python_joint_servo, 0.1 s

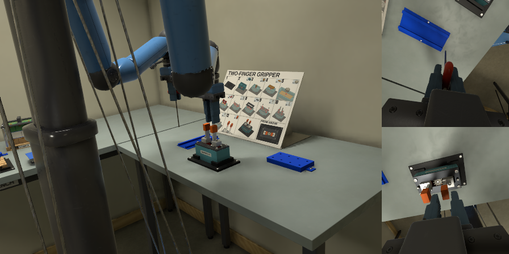R joints -34 4 99 0 -103 47, 396 1 962, 0 0 -100, -22 -98 0, 22. L joints 3 4 108 0 -113 -85, 451 232 1013, 0 0 -100, -99 -13 0, 16. Torso joints 843. Base. Camera -410 -699 1238, 68 68 -27, 68 -72 -10
right.servo_j([-0.601, 0.076, 1.727, -0.002, -1.799, 0.819])
right.gripper.move(0.022)
left.servo_j([0.047, 0.075, 1.891, 0.005, -1.965, -1.487])
left.gripper.move(0.016)
torso.move(0.843)
base.move(0.000, 0.000, 0.000)

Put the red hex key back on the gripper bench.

right.servo_j([-0.595, 0.080, 1.762, 0.003, -1.846, 0.814])
left.gripper.move(0.009)
base.move(0.000, 0.000, 0.001)
